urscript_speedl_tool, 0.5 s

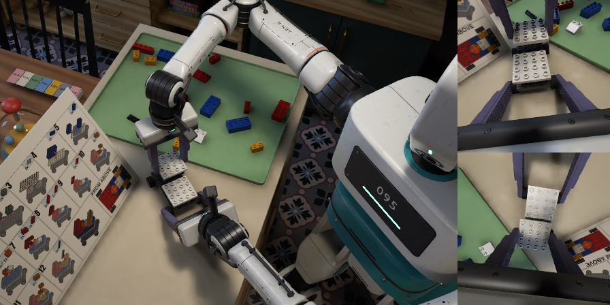R -85 1021 705, 0 100 1, -87 1 -50, 63. L -48 1090 627, -39 64 66, 86 0 51, 89. Base. Camera 1110, 4 81 59, 100 -5 0

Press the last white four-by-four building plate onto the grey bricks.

speedl(in_tool([0.002, 0.006, -0.001, 0.00, 0.00, 0.00]), a=5) # right
rq_move(150) # right
speedl(in_tool([0.000, 0.000, 0.000, 0.00, 0.00, 0.00]), a=5) # left
rq_move(96) # left
set_base([0.000, 0.000, 0.000])
